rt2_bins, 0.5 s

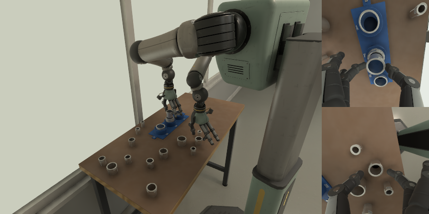R 257 53 60, -2 0 -100, -100 0 2, 54, tips 0 -37 145, 23 103 129, 0 35 147, -23 103 129. L 513 31 105, -3 1 -100, 100 1 -3, 40, tips 0 31 145, 23 -78 145, 0 -27 147, -23 -77 145. Base. Camera -272 716 645, 71 -55 -44, -63 -77 -5

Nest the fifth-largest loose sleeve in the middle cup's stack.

0 127 128 116 128 128 128 173 128 131 128 128 127 130 128 123 127 128 127 130 128 128 113 128 128 128 203 128 128 128 128 128 128 128 128 128 128 128 128 128 128 128
